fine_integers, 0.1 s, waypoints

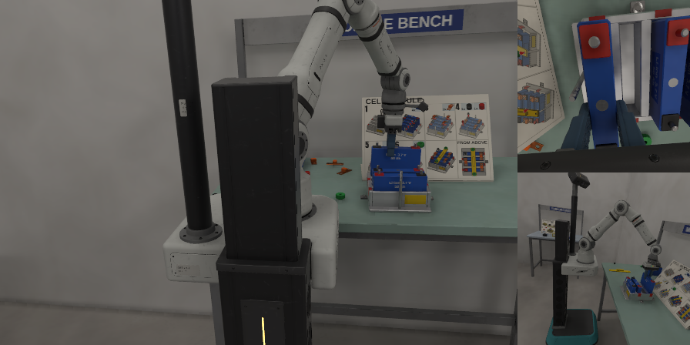R 522 -282 133, 0 3 -100, -100 0 0, 27. Base. Camera -898 -154 532, 93 20 -31, 19 -98 -6
52216,-28169,13274,-22053,22059,373,2673,0,0,0

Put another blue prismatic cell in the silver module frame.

52183,-28213,12988,-22102,22174,171,6,23,-4,-11
